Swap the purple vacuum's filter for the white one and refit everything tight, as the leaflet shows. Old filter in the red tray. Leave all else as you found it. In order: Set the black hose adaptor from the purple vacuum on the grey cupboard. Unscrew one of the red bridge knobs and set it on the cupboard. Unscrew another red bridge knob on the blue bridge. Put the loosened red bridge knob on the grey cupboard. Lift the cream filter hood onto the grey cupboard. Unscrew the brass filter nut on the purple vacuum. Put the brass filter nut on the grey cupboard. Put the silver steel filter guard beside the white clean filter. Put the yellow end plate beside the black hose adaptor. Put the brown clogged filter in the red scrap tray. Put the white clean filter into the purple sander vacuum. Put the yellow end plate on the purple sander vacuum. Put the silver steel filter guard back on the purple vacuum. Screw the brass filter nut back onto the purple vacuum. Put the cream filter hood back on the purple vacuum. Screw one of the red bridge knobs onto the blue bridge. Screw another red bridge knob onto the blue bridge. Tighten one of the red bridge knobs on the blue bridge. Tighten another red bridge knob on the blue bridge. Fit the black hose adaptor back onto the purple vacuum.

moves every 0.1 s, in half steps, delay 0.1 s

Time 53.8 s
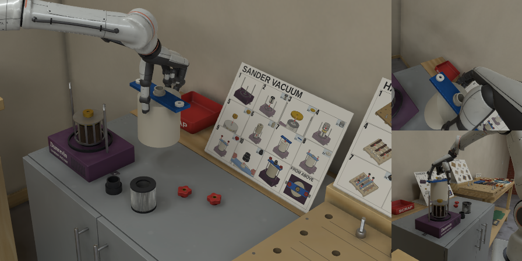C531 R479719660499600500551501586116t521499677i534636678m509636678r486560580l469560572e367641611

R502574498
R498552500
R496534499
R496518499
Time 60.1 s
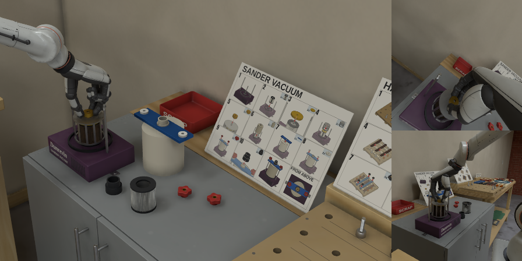C531 R425732668500600500569500572020t528546676i533588677m508586677r486557586l470557577e318631601

R500498500500448500500t492525491r500501496l500501497
R502498500502442502500
R502498500502432502500t490524491i498491497r499502498l500501498
R502498500502434502500
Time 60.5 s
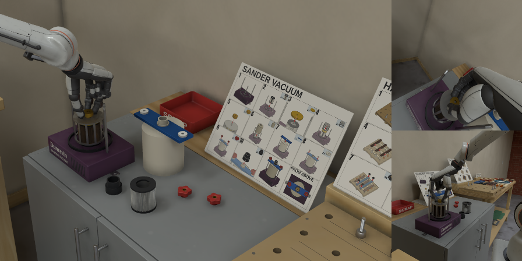C531 R424732669501600500538500592018t529546676i534586677m507586677r486558581l469559573e326631605

R502498500502460502500t489525491i498493498r499502499
hold
hold
R506498501498500500500
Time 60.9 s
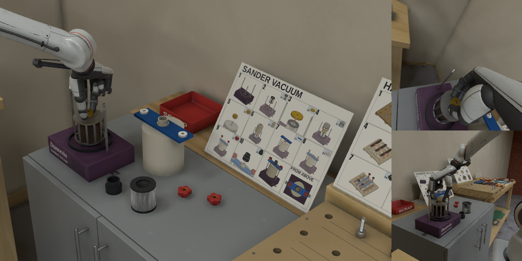C531 R424732669500600501508499600019t523545676i533585676m508587677r485560580l469559572e335631607

hold
hold
Rt497517495i499496499m500491497
R506496501t499504499i500499500m500498499
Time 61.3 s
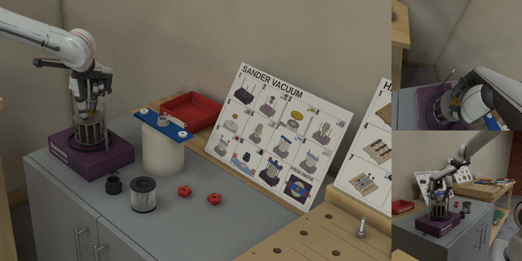C531 R424732669499600500508500600020t522545676i533585677m508587677r485560580l469559572e335631608

R506496503t500499500i500501500m500501500
R505496505i500501500m500502500
R503498506t499500499i500502500m500503500
R505500511t498500499i500503500m500503500
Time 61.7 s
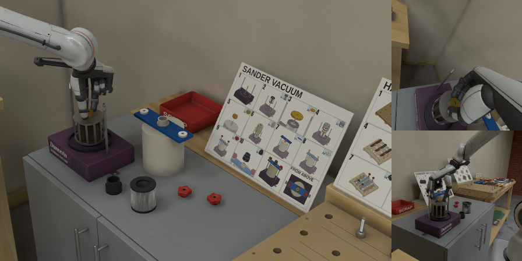C531 R425731669500600500508500600026t524540677i533586677m508589678r485560580l469559572e335631608

R520500519500502500500t498497499i500508500m500507500r500499502l500499502
R533500527500504500500t497499499i500508501r501496505l501496504
R529500538500504500500t497503499i500507501m501505500r500498508l501497507
R512502548500504500500t498508499r500499506l501499504
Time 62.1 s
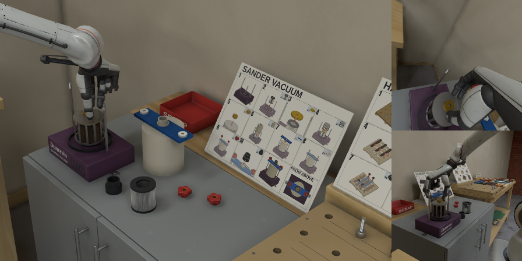C531 R430731675499600500510500599047t519528677i533595678m508596678r486557585l469556577e341632610

R488500543500506498500t501511499r500500504l501500503
R468498532500506498500t505510499r500500503l501500502
R456498510500506498500t507507499r500500503l500500502
R457502486500506500500t507501500i500501500r500500503l500500502
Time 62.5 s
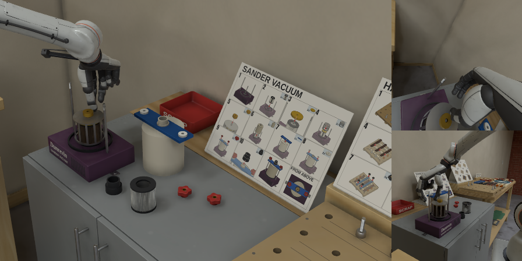C531 R427731682500600500513500599035t518540675i533596678m509597678r486557589l470556580e340632611

R470500466500506500500t504498501r500500503l500500502
R488500454t502494502r500500503l501500502
R510500453498504500500t500490502l501500503
R529502462498506500500t496488502
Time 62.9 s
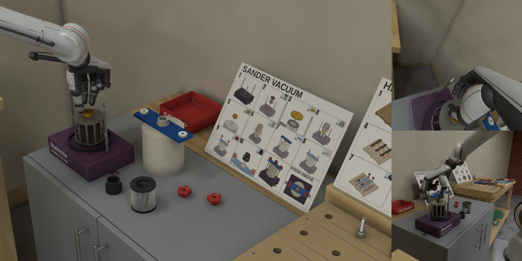C531 R422731675500600501516499599031t528545675i533597678m509597678r486557593l470556583e332631607

R541502483t492489502
R548502504498504500500t488493501
R537502527498504500500t488502500
R519500543500504500500t492508499
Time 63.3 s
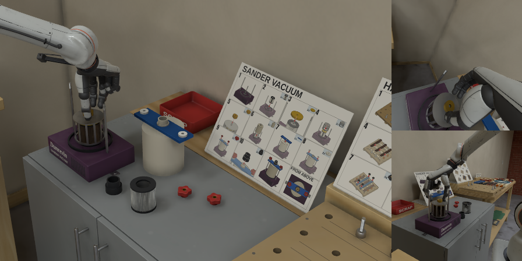C531 R430732673500600500521500598051t522525678i533597678m509597678r486557594l470556585e336631608

R494498544500504498500t498510499
R475498535500504498500t503511499
R460498515500506500500t507510499
R455502492500506500500t510505500
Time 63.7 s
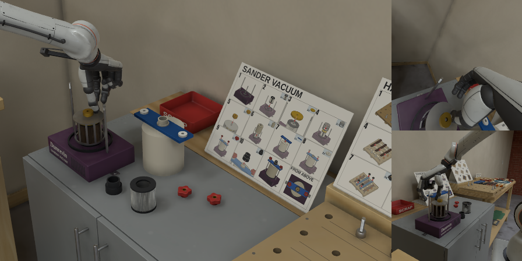C531 R429731681500600500523500597038t512538676i533597678m509597678r486557594l470556585e338632610

R464502469500506500500t510498501
R480502455500506500500t508493502
R504502452t503488502
R526500459498504500500t498486502
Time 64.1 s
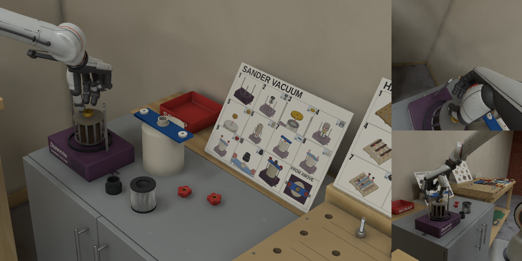C531 R422731676500600501527499596031t528545675i533597678m509597678r486557594l470556585e330631607

R541502477498504500500t494488502
R546500500498504500500t490493501
R537502525498504500500t489501500
R523500539498504500500t492507499
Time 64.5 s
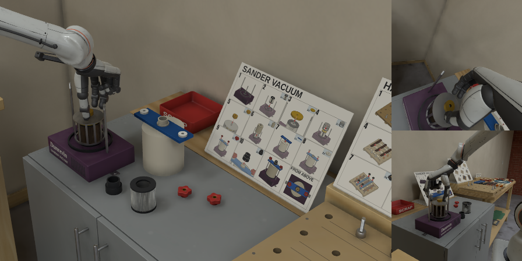C531 R430731673500600500530500595052t523524678i533597678m509597678r486557594l470556585e334631608

R500500544500504500500t497512499
R479498538500506498500t503513499
R461498519500506498500t507512499
R454500498500506500500t511506500
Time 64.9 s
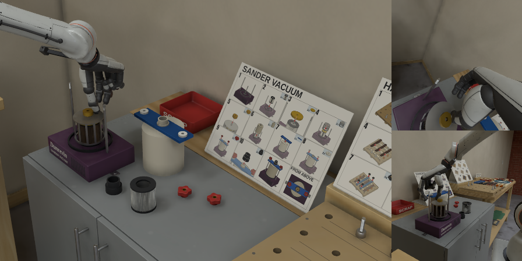C531 R430731681500600500532500595038t512538676i533597678m509597678r486557594l470556585e336631609

R459502474502506500500t510499501
R476502456502506500500t508493502
R498502451500506500500t503489502
R522502458498504500500t498487502
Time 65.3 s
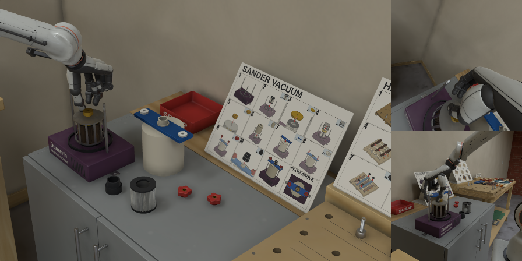C531 R423731676500600501536499593030t528546675i533597678m509597678r486557594l470556585e328631606

R538502475498504502500t494488502
R547500494498504500500t490493501
R542502520498504500500t489501499
R527500538498504500500t492507499
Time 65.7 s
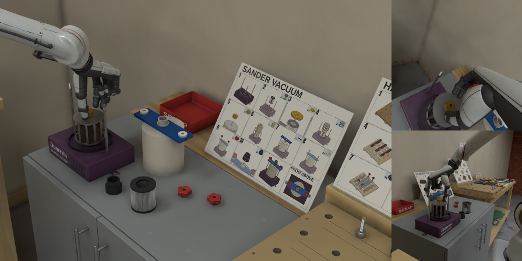C531 R430731672500600500539500592051t524525678i533597678m509597678r486557594l470556585e331631607

R504500545500504498500t497512498
R487498541500506498500t503513499
R482500526t508512499
Rt511506500
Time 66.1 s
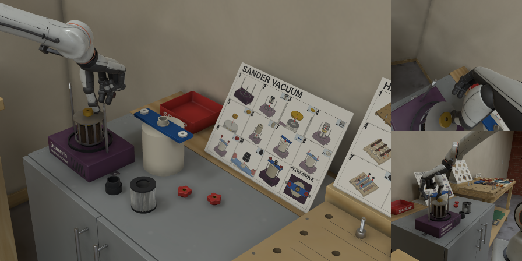C531 R432731680500600500542500591039t513537675i533597678m509597678r486557594l470556585e335631609

Rt509501501
Rt506498501
R494498497t503496501
R480498495500502500500t501495501
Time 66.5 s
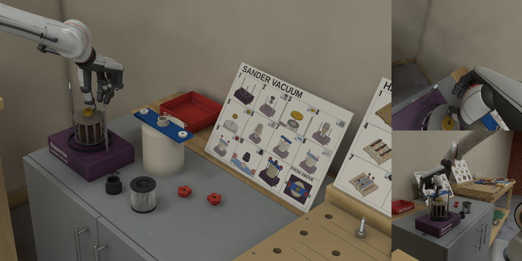C531 R431732681500600500542500591034t524542676i533597678m509597678r486557594l470556585e334631609

R465500491500504500500t500494501
R463500475500504500500t499492501
R475500460500504500500t498490502
R496500453500504500500t496490501
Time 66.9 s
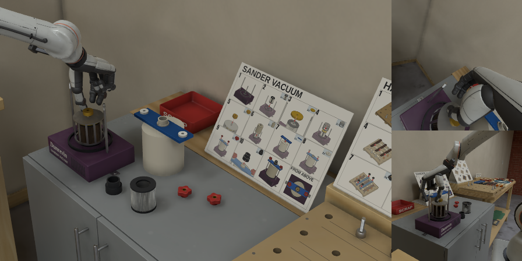C531 R424731678500600500545500590037t526539676i533597678m509597678r486557594l470556585e328631606

R518500458500504500500t495494501
R536500474500504500500t494498500
R543500496500504502500t496502500
R538502517498504502500t498504499
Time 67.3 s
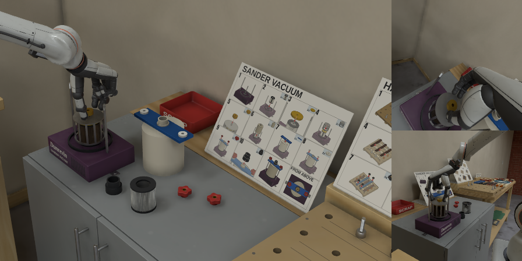C531 R429731671500600501548499588048t520528678i533597678m509597678r486557594l470556585e327631605

R528500534498504500500t500507499
R506500543500504498500t503508499
R484498542500504498500t505507500
R464500526t508505500
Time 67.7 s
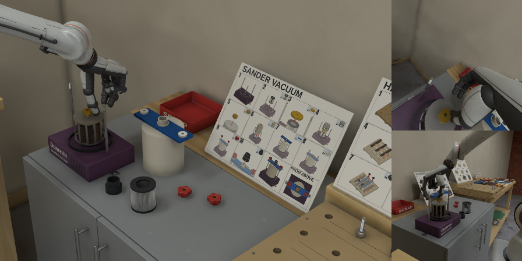C531 R433731679500600500550500587037t515538676i533597678m509597678r486557594l470556585e333631608

R453502506t509500501
R458502480t506494501
R469500462t502492501
R490500450t498491501
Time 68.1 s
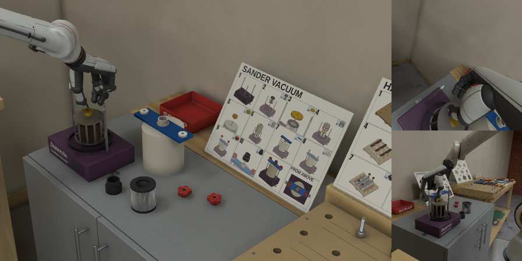C531 R425731678500600500550500586034t526542676i533597678m509597678r486557594l470556585e327631606

R505498448t496498501i500498500m500498500
R507496463t494499500i500496500m500496500
R499494480m500496500
R497496492i500496500m500496500
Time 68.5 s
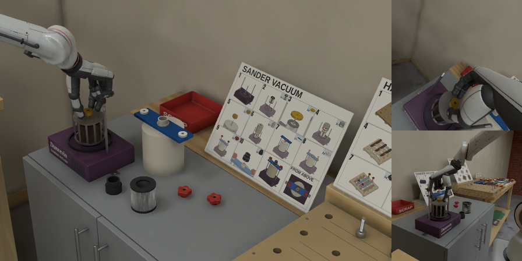C531 R425731669500600501551499586037t522536677i533594678m509594678r486557594l470556585e323631604

R499498496i500496500m500496500
Ri500496500m500496500
Ri500496500m500496500
Ri500496500m500496500
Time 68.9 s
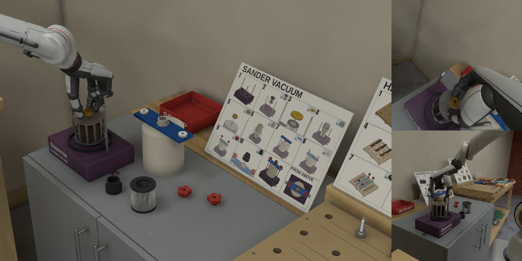C531 R425731669500600500551500586033t522535676i533590678m509590678r486557594l470556585e322631604

Ri500496500m500501500
Ri500496500m500501500
R498500500500502500500t500501500i501500500m500499500
Rt500505499i500499499m500496499r500500499l500500499
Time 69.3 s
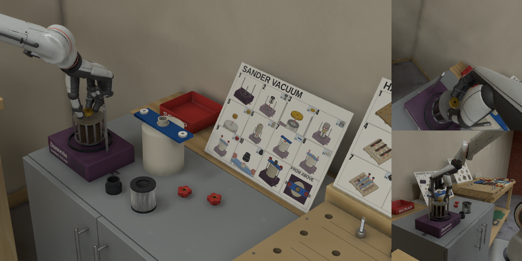C531 R425731669500600500551500586031t522535676i534586678m509589678r486557594l470556585e322631604

R500498498t500509498i499497498m500495498r500500496l500500496
Rt500511498i499495499m500494498r500500497l501500497
Rt500506499i499499500m500497499r500500498
R498496498t500499500i500506500m500504500r500500501l500500502
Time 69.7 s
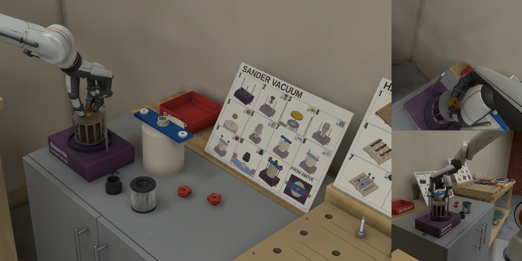C531 R425731669500600500551500586023t522542675i533585678m509587677r486557591l470556581e322631604

R498494498t499495501i500511500m500509500r500500503
R500492500t499494501i501511500m500509500l500500503
R500482500
R500472500i500502500
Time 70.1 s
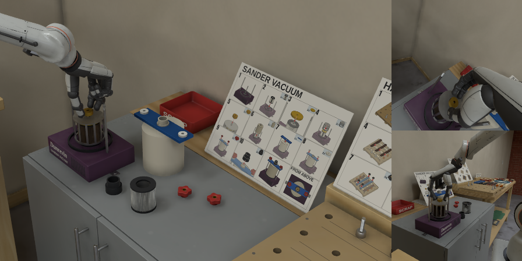C531 R425729669500600500551500586038t521537676i534596678m509596678r486557593l470556584e322631603

R500474500
hold
hold
hold
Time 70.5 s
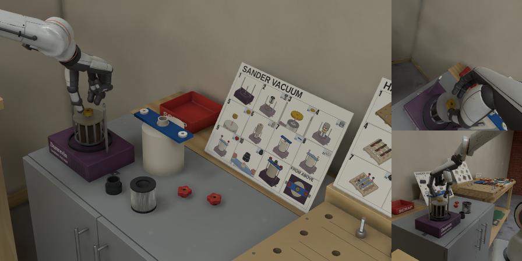C531 R425726669500600500551500586040t521536676i534597678m509597678r486557594l470556585e320631603

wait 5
R500500500500506500500
R500500500500512500500
R498500498500522500500
R498500498500530500500
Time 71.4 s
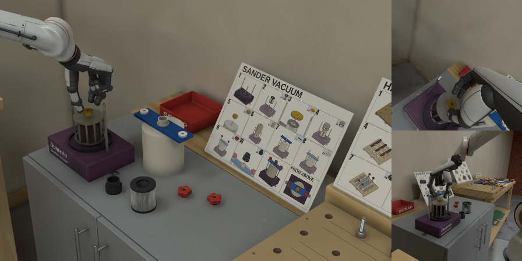C531 R425726669500600500557500582040t521536676i534597678m509597678r486557594l470556585e319631602

R498498500500528500500
R500498500500524498500
R500498500500516498500
R500498500498510500500
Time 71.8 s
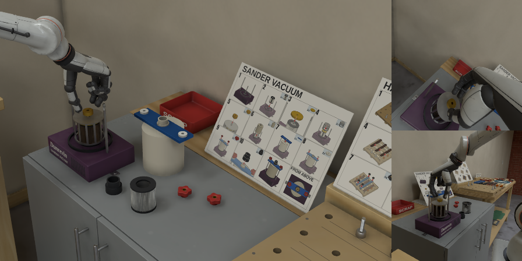C531 R425726669500600501572500569040t521536676i534597678m509597678r486557594l470556585e315631600

R500500500498504500500
hold
hold
hold
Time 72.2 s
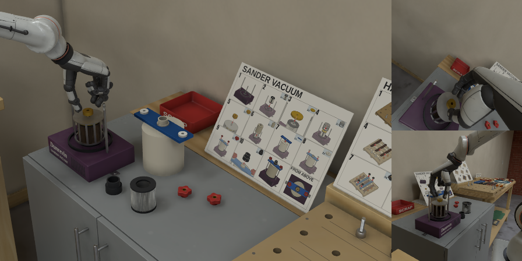C531 R425726669500600500574500567040t521536676i534597678m509597678r486557594l470556585e315631600

hold
R498510500
R498518500
R500524500
R502522500
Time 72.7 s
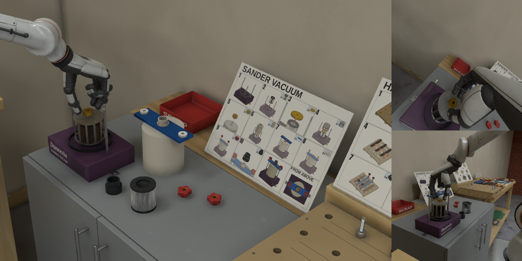C531 R425729669500600500574500567040t521536676i534597678m509597678r486557594l470556585e316631600

R504516503
R511508506
R528504504500498500500
R542500500500496500500
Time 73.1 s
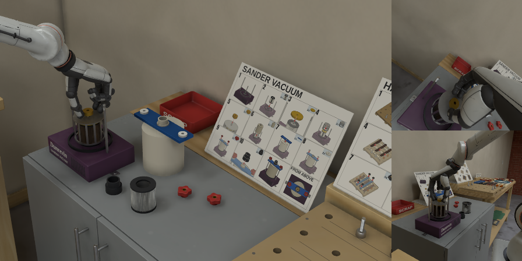C531 R428732670500600500574500568043t521533677i534597678m509597678r486557594l470556585e320631602

R545498512500494500500
R538498529t502507499
R519500543502496498500t504508499
R494500548502496498500t507508499
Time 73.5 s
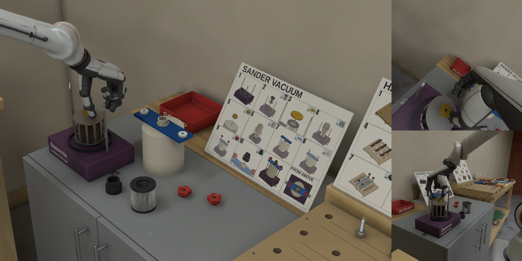C531 R436732674500600499571501571040t517536676i534597678m509597678r486557594l470556585e329631606

R469498534502496500500t507504500
R455498516500496500500t506498501
R453500492502496498500t503495502
R460500470502494500500t500493502
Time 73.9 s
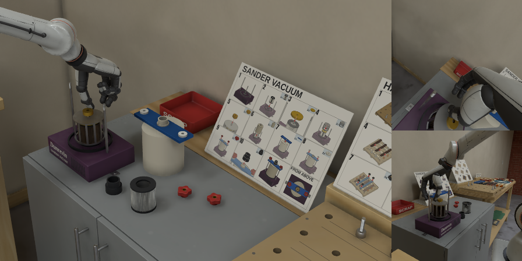C531 R429732679500600499569500573033t525543675i534597678m509597678r486557594l470556585e327631606

R479500457500494500500t497491502
R504498456500494500500t495493501
R526498469500494500500t493496500
R540500487500494502500t493501499
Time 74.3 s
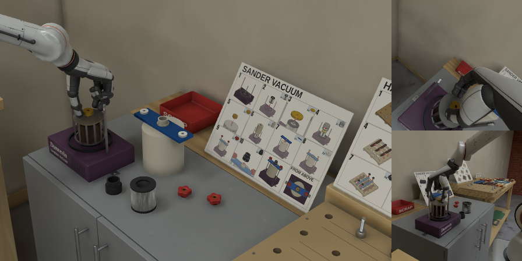C531 R427732671500600500566500575045t525531678i534597678m509597678r486557594l470556585e321631603

R543500512500494502500
R534500533500494500500t498507499
R512498544t502509499
R488498545500496500500t505509499
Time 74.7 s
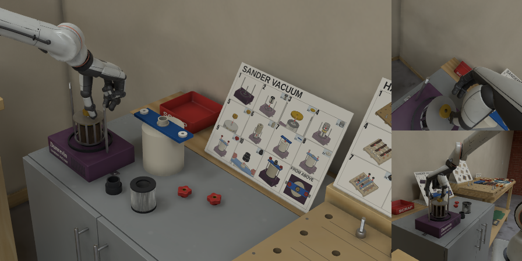C531 R435732674500600500562500578045t515531677i534597678m509597678r486557594l470556585e330631606

R466498530500494500500t507505500
R452500512t508499501
R453500486502496498500t505495501
R464500465502494500500t502491502
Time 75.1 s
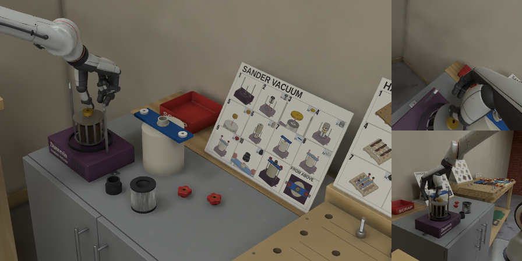C531 R427732679500600500559500581032t526544675i534597678m509597678r486557594l470556585e326631605

R486500456502494500500t498490502
R508500457500494500500t495491501
R530500472500494500500t493495500
R541500491500494502500t493500500
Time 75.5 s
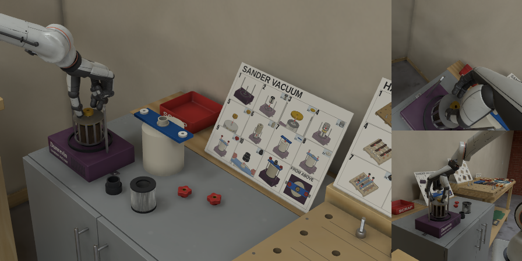C531 R426732671501600500556499583045t525531677i534597678m509597678r486557594l470556585e323631604

R540500515t495504499
R528498536500496500500t498508499
R506498545500494500500t502509499
R484498544500494500500t505508499
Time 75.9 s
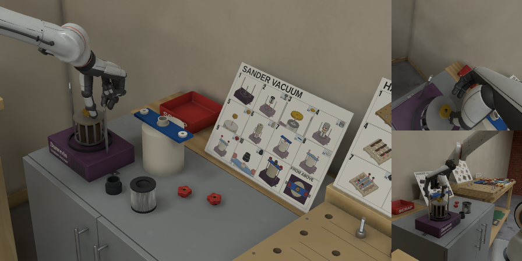C531 R434732675500600500553500585045t515531677i534597678m509597678r486557594l470556585e332631607

R464500528t506504500
R453500506t507499501
R456500480t506495502
R467500461t503491502
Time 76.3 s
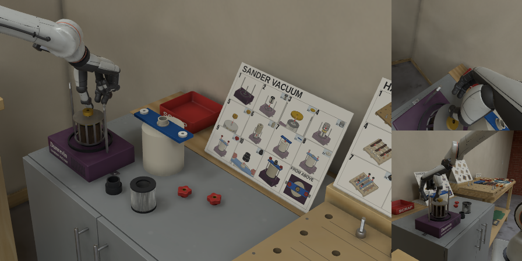C531 R427732680500600500551500586032t523544675i534597678m509597678r486557594l470556585e330631607

R487500448t498490502
R505498448t495498501i500499500m500498500
R507496463t494500500i500497500m500495500
R499494480t497502499
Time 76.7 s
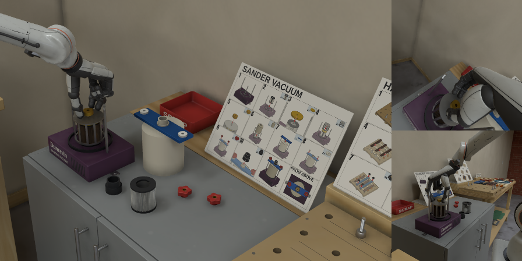C531 R425732670500600500551500586039t523536677i534597678m509596678r486557594l470556585e324631604

R495494491i500497500m500495500
Ri500497500m500495500
Ri500497500m500495500
Ri500497500m500495500
